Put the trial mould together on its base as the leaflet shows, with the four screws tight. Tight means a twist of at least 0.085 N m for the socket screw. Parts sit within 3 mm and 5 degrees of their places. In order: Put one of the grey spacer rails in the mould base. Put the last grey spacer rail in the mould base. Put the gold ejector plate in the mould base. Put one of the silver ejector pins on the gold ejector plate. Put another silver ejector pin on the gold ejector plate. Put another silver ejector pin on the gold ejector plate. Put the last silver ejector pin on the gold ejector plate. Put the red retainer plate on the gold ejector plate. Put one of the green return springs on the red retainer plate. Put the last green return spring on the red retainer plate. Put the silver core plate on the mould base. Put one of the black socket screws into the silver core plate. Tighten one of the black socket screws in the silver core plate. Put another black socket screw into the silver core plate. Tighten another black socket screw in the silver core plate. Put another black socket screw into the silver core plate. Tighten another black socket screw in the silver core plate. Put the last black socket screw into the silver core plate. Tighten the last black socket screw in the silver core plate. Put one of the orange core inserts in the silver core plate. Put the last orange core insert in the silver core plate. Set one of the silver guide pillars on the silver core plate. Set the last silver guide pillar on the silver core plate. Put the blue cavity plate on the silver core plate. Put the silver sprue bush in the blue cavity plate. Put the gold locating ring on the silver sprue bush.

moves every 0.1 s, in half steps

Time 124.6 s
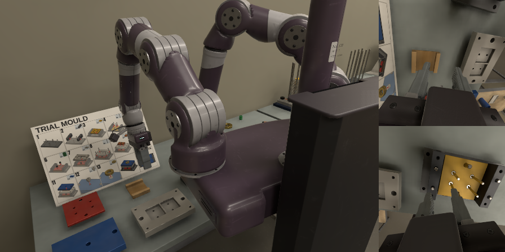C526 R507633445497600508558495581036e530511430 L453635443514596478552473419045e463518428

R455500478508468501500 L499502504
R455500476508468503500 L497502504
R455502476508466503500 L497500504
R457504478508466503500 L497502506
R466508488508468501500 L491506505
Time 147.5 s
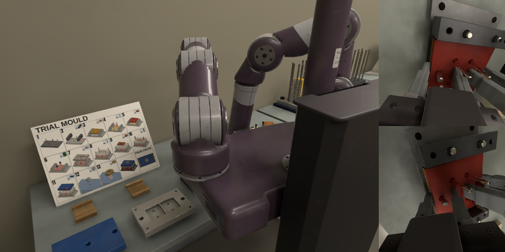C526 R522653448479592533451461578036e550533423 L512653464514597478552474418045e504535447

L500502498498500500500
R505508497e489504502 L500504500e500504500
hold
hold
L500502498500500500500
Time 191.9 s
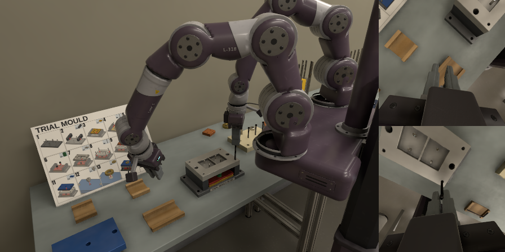C526 R539623457500600500529500596009e569502456 L468627418518591537590500456014e501521392

R504504503
R504504501
R504506501
R504510501
R504512501
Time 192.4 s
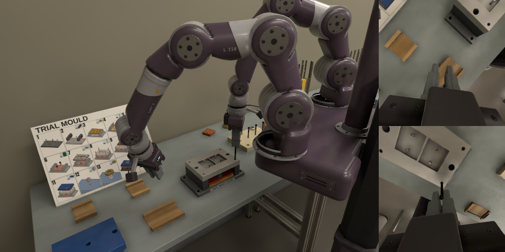C526 R539624457500600500529500596009e568504456 L468627418518591537590500456014e501521392

R504508499
hold
hold
hold
R502506500
R502516500500498500500
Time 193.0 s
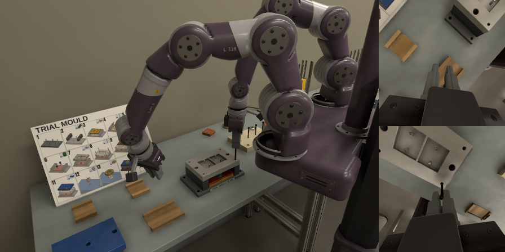C526 R539627457500600500528500596009e567505456 L468627418518591537590500456014e501520392

R502520500
R504518501
R504522501
R504526499
R502530498
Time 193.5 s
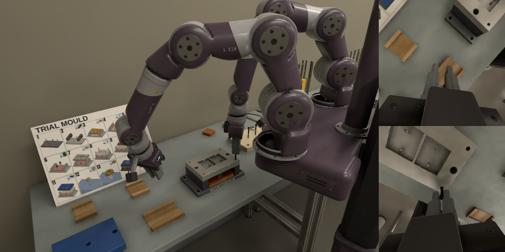C526 R539633457501600500528500596009e563510456 L468627418518591537590500456014e501520392

R502528498
R502524500
R504518503
hold
hold
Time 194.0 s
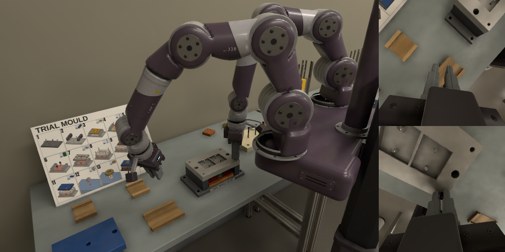C526 R539638457500600500528500596009e560514456 L468627418518591537590500456014e501520392

hold
hold
R502502500
R502506500
R502508500
R502506500
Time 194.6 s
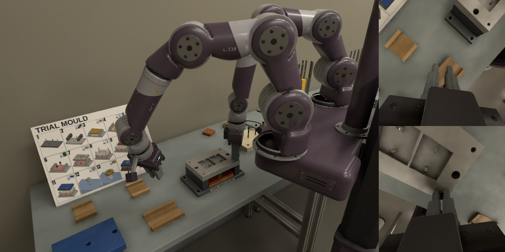C526 R539639457500600500528500596009e560515456 L468627418518591537590500456014e501520392

hold
hold
R504504501500542500500
R504504501500582500500
R502504500500602500500
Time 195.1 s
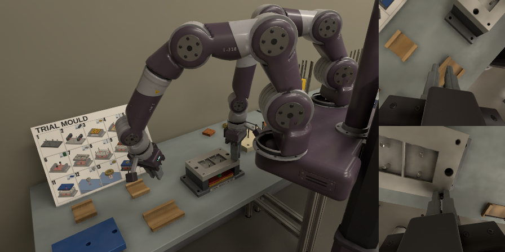C526 R539639457500600500561500579009e560515456 L468627418518591537590500456014e501521392

R502504500500602500500
R502504502500604500500
R502504502500604500500
R502502502500602500500
R504502503500600502500 L502498500
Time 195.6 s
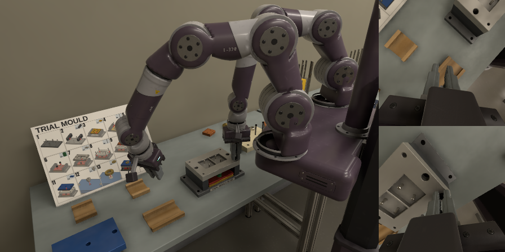C526 R539639457500600500600500499009e559515457 L468627418518591537590500456014e501521392

R504502503500602502500
R504502503500602500500
R504502501500604498500
R504502501500604500500
R504502501500602500500
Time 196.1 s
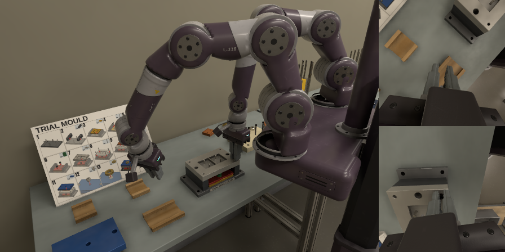C526 R539639457500600499559500419009e559515457 L468627418518591537590500456014e501520392

R504502501500594500500
R504502501500562498500
hold
R504502501502504500500
hold
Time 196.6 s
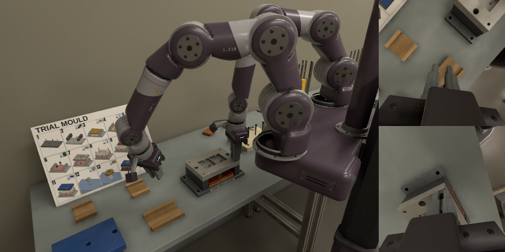C526 R539640457500600500526500403009e559515457 L468627418518591537590500456014e501520392

hold
hold
R504500501500500500506
R504500501500494500500
R504500501500456500500
R502498500500414500500
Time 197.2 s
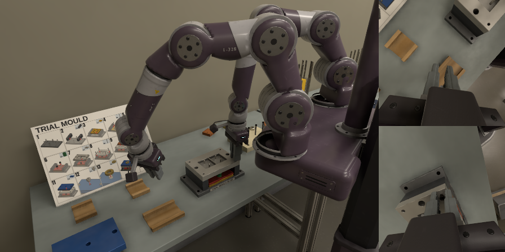C526 R539640457500600500538500408015e559515457 L468627418518591537590500456014e501520392

R502498500500392500500
R502498498500388500500
R504498499500388500500
R504498501500390500500
R502498500500390500500
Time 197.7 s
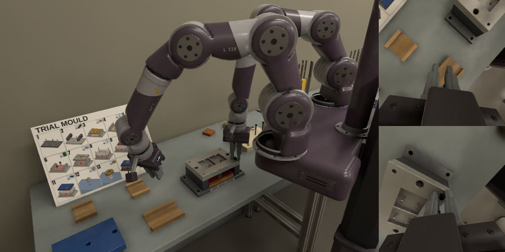C526 R539640457500600500598500482015e559515456 L468627418518591537590500456014e501520392

R502500500500388500500
R502500500500388500500
R504498501498388500500
R504498501498388500500
R502498500500388500500
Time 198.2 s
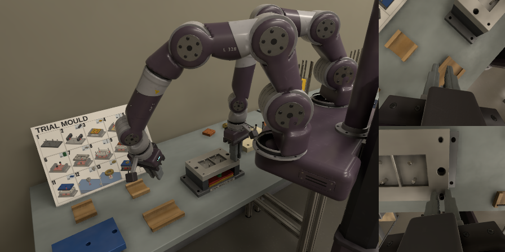C526 R539640457500600499566500575015e559515457 L468627418518591537590500456014e501520392

R502500498500390502500
R502500498500390502500
R504498501500390500500
R502498500502388500500
R502498500500390500500
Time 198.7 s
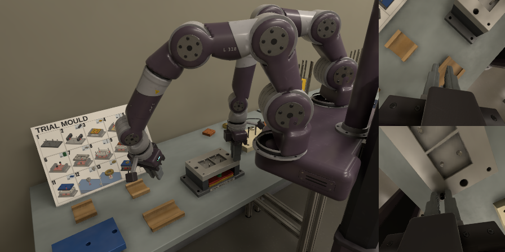C526 R539640457500600500472500596015e559515456 L468627418518591537590500456014e501520392

R502500500500388500500
R502500502500388502500
R502498500500388502500
R504498501500388500500
R504498499500388500500
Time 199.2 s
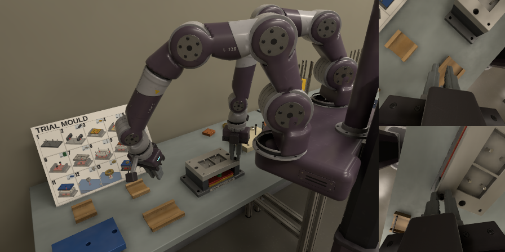C526 R539640457500600500404500526015e559515457 L468627418518591537590500456014e501520392

R504498501500388502500
R502498500500388502500
R502500500502390500500
R502498500502388500500
R502498500500390502500
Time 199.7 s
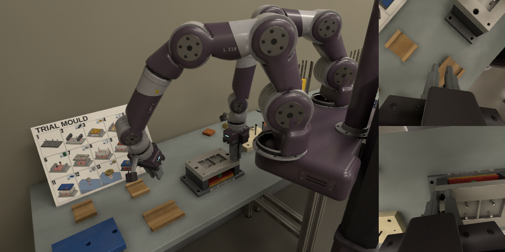C526 R539640457500600500427500431015e560516456 L468627418518591537590500456014e501520392

R502498500498398502500
R504498501500434500500
R504498501500474500500
hold
hold
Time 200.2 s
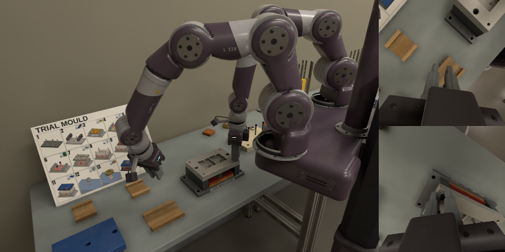C526 R539640457500600500469500405015e560516457 L468627418518591537590500456014e501520392

R502498500500502500494
hold
hold
R502500500500500502497
R502500500500506502500
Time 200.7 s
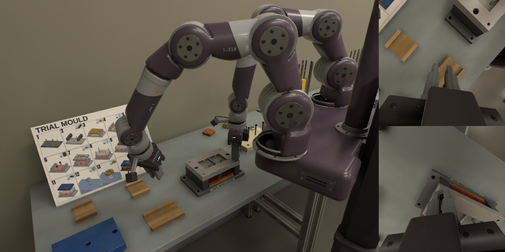C526 R539640457500600499469499405009e560516457 L468627418518591537590500456014e501520392

R502500502500542500500
R504500503500582500500
R504500503500602500500
R504500503500606500500
R504500503500606498500
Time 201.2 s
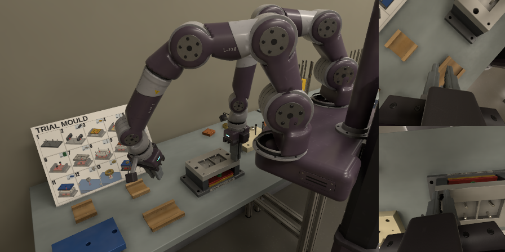C526 R539640457500600499416499445009e559515457 L468627418518591537590500456014e501520392

R504500503500606498500
R504498503500606498500
R504498503500606500500
R504498503500606500500
R506498503500606498500
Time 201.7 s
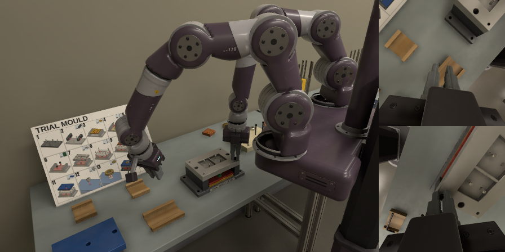C526 R539640457499600499407500537009e559515457 L468627418518591537590500456014e501520392

R506498503500606498500
R506500501500608498500
R504500501500606498500
R504500501500604498500
R504500501500606500500e502502498
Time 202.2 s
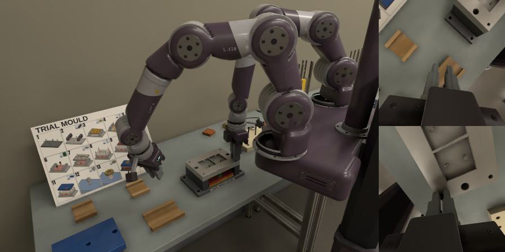C526 R539640457500600499468501595009e558515457 L468627418518591537590500456014e501520392

R504500501500606500500e505502497 Le496498501
R504500501500604498500
R504500501500604498500
R504500501500606500500
R504500501500604500500
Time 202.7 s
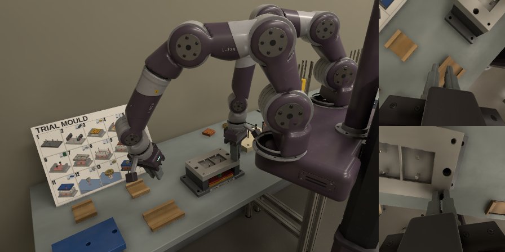C526 R539640457500600500567500574009e558515457 L468627418518591537590500456014e501520392

R504500501500604500500
R504500501500604500500
R504498501500604500500
R504498501500604500500
R504498501500604500500
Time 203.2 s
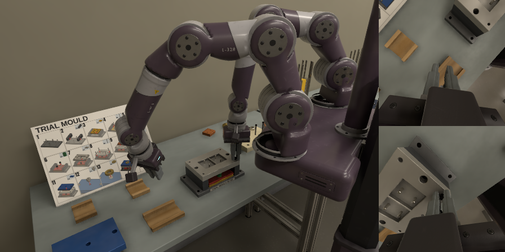C526 R539640457500600500599500488009e558515457 L468627418518591537590500456014e501520392

R504498501500604500500
R504498501500606500500
R504498501500606500500
R504498501500604500500
R504498501500598500500
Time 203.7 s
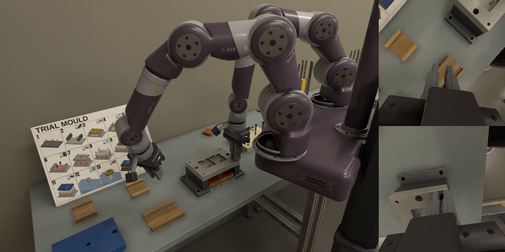C526 R539640457500600499548500412009e558515457 L468627418518591537590500456014e501520392

R504498501500564500500
hold
hold
hold
R504498501500498500506
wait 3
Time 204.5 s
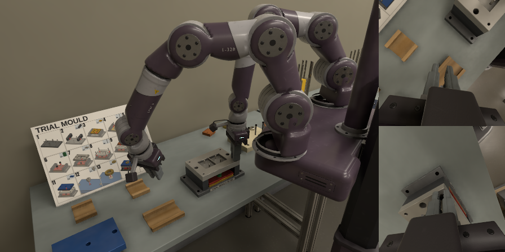C526 R539640457500600499521500402009e558515457 L468627418518591537590500456014e501520392

hold
R502498500
R502498500500476500500
R502498498500432500500
R502498500500400500500
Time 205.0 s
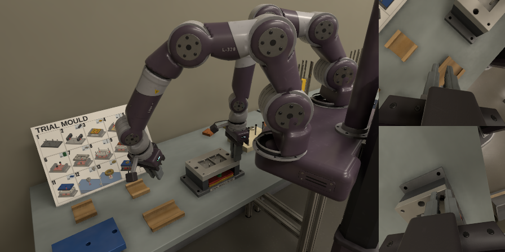C526 R539640457500600499542499409015e558515457 L468627418518591537590500456014e501520392

R502498500500390500500
R502500500500388502500
R502500500500388502500
R502498500500388500500
R502498500500388500500
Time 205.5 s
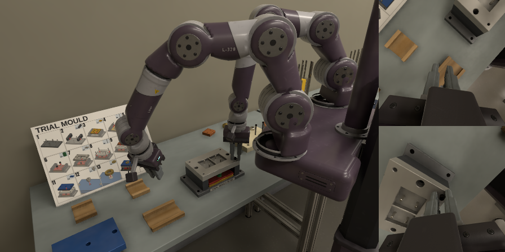C526 R539640457500600500599500487015e558515457 L468627418518591537590500456014e501520392

R504498501500388500500
R504500501500388500500
R502500500500388500500
R502500500500388500500
R502498500500388502500
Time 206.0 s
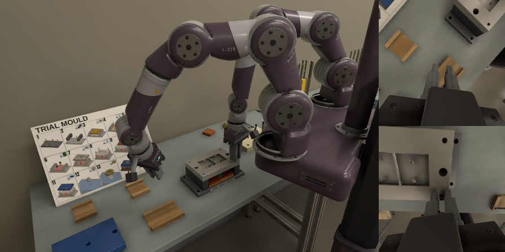C526 R539640457500600500562500578015e558516457 L468627418518591537590500456014e501520392

R502498500500390502500
R502498500500388500500
R502498500500388500500
R502498498500388500500
R502498500500390502500
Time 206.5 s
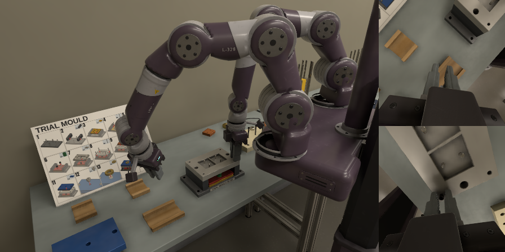C526 R539640457500600499466501594015e559516457 L468627418518591537590500456014e501520392

R504500501500388502500
R504500501502388500500
R504498501502388500500
R502498498500388500500
R502498498500388502500
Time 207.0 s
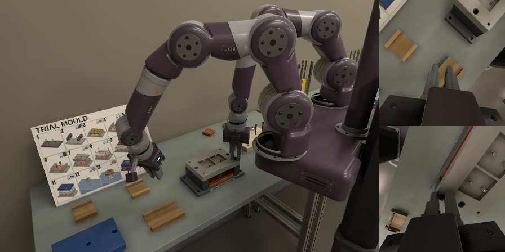C526 R539640457500600500402500520015e559516457 L468627418518591537590500456014e501520392

R502498500500390502500
R504498501500388500500
R504498501500388500500
R504498501500388502500
R502498500500388502500
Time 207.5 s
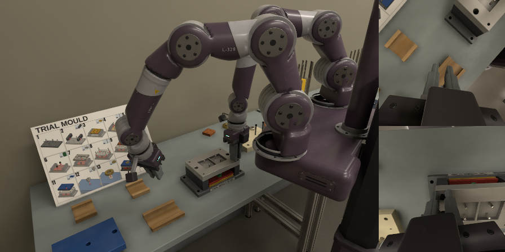C526 R539640457500600500431500427015e560516457 L468627418518591537590500456014e501520392

R502500500500412500500
R502500500500458500500
hold
R502498500500500502500
hold
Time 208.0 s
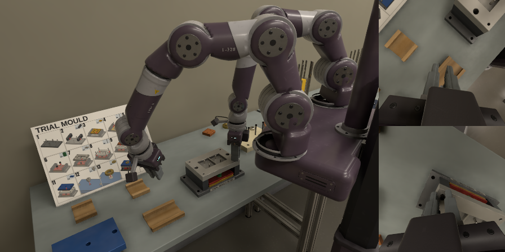C526 R539640457500600499465499406015e560516457 L468627418518591537590500456014e501520392

R502498500500500500500
hold
hold
R504498501500500500493
hold
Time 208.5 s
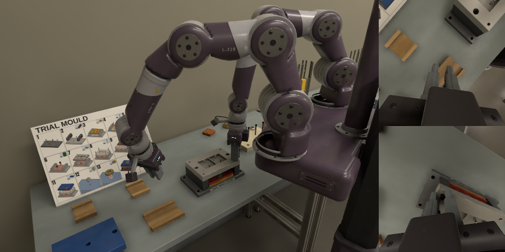C526 R539640457500600499465500406015e560516457 L468627418518591537590500456014e501520392

hold
hold
R504498501500524500500
R504498501500568500500
R504498501500600500500
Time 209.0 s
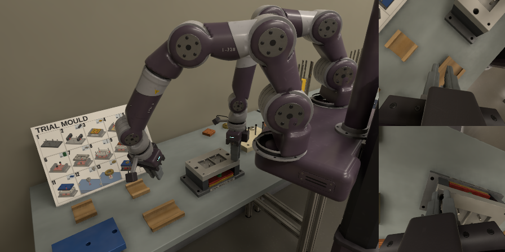C526 R539640457500600499446499416009e560516457 L468627418518591537590500456014e501520392

R504500501500612500500
R504500501500612498500
R504500501500612498500
R504498501500612500500
R504498501500610500500
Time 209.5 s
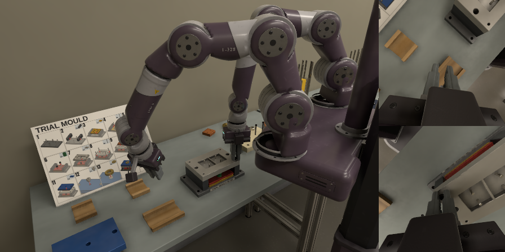C526 R539640457500600499400500492009e559516457 L468627418518591537590500456014e501520392

R504498501500610498500
R504498501500612498500
R504498501500612500500
R504498501500610500500
R504498501500612500500
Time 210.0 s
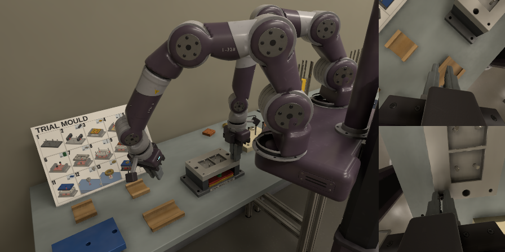C526 R539640457500600500449500586009e559516457 L468627418518591537590500456014e501520392

R504498501500614500500
R504498501498614500500
R504498501498610500500
R504498501500612498500
R504498501500612498500
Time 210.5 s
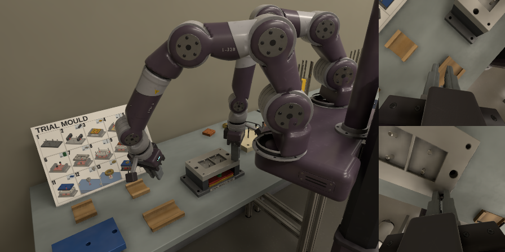C526 R539640457500600499538501592009e558515457 L468627418518591537590500456014e501520392

R504498501500610500500
R504498501500610500500
R504498501500612500500
R504498501500612500500
R504498501500612500500
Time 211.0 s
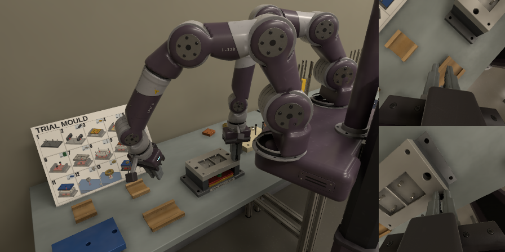C526 R539640457500600500600500506009e558515457 L468627418518591537590500456014e501520392

R504498501500612500500
R504498501500612500500
R504498501500612500500
R504498501500610500500
R506498501500610500500
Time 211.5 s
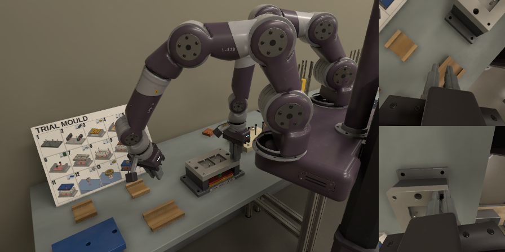C526 R539640457500600499557500418009e558515457 L468627418518591537590500456014e501520392

R506498501500588500500
R506498501500544500500
R506498501500512500500
hold
hold
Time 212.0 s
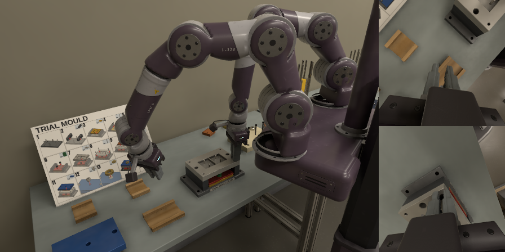C526 R539640457499600499520500402009e557515457 L468627418518591537590500456014e501520392

R506498501500498498506
hold
hold
hold
R500500500500476500500
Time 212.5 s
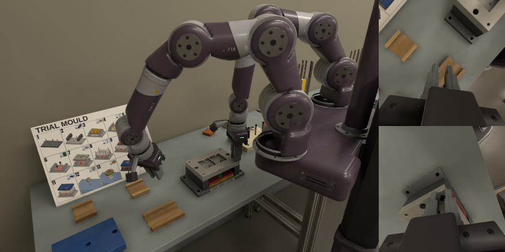C526 R539640457500600500521499402015e557515457 L468627418518591537590500456014e501520392

R500500500500432502500
R502498500500400502500
R502496500500388500500
R502498498500388500500
R504500499500388500500
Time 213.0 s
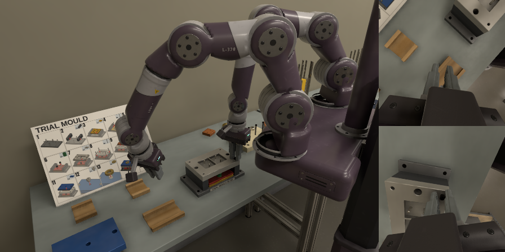C526 R539640457500600500587500450015e558515457 L468627418518591537590500456014e501520392

R504500501500390502500
R502498500500390502500
R502498500500390500500
R502498500500388500500
R502498500500388500500
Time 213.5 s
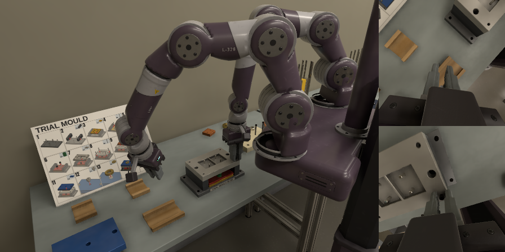C526 R539640457500600500589500546015e558516457 L468627418518591537590500456014e501520392

R504498501500388500500
R504500501500388500500
R502500500500388500500
R502498500500388500500
R502498500500388502500
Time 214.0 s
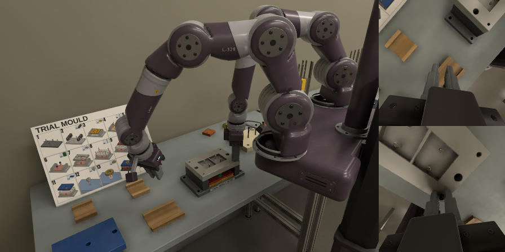C526 R539640457500600500506500600015e558516457 L468627418518591537590500456014e501520392

R502498500500390502500
R504498501500390500500
R504498501502388500500
R502498500500390502500
R502498498500390500500
